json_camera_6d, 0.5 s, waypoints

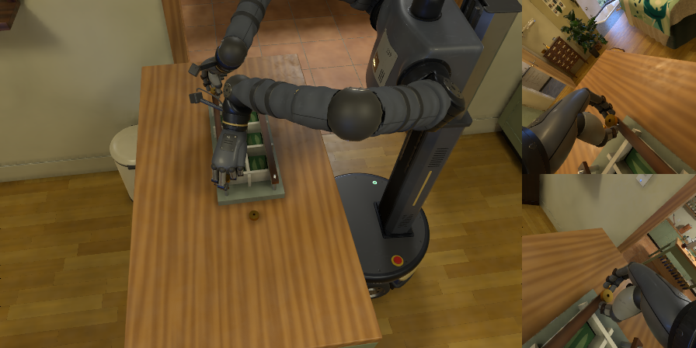R -139 -248 1253, 0 61 79, -54 -67 51, 26, tips 15 26 124, 24 67 125, 7 66 125, -10 40 66, -22 39 60. L -89 9 1045, 0 61 79, 25 -77 59, 19, tips 14 -30 124, 23 -64 125, 7 -64 125, -10 -43 56, -22 -42 51. Base. Camera 930, 0 -61 -79
{"right": {"position": [-0.139, -0.248, 1.253], "rotation": [-0.842, 0.429, -0.327, -0.539, -0.666, 0.515], "gripper": 0.026, "thumb": [0.015, 0.026, 0.124], "index": [0.024, 0.067, 0.125], "middle": [0.007, 0.066, 0.125], "ring": [-0.010, 0.040, 0.066], "little": [-0.022, 0.039, 0.060]}, "left": {"position": [-0.089, 0.009, 1.045], "rotation": [-0.967, -0.199, 0.158, 0.254, -0.769, 0.587], "gripper": 0.019, "thumb": [0.014, -0.030, 0.124], "index": [0.023, -0.064, 0.125], "middle": [0.007, -0.064, 0.125], "ring": [-0.010, -0.043, 0.056], "little": [-0.022, -0.042, 0.051]}, "base": [0.000, 0.000, 0.000]}

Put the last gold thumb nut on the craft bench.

{"right": {"position": [-0.139, -0.248, 1.254], "rotation": [-0.378, 0.735, -0.563, -0.926, -0.300, 0.231], "gripper": 0.020, "thumb": [0.015, 0.026, 0.124], "index": [0.024, 0.058, 0.125], "middle": [0.007, 0.063, 0.125], "ring": [-0.010, 0.040, 0.066], "little": [-0.021, 0.040, 0.059]}, "left": {"position": [-0.088, 0.009, 1.045], "rotation": [-0.967, -0.199, 0.158, 0.254, -0.769, 0.587], "gripper": 0.004, "thumb": [0.015, -0.037, 0.122], "index": [0.023, -0.059, 0.124], "middle": [0.006, -0.062, 0.124], "ring": [-0.011, -0.042, 0.056], "little": [-0.021, -0.041, 0.051]}, "base": [0.000, 0.000, 0.000]}
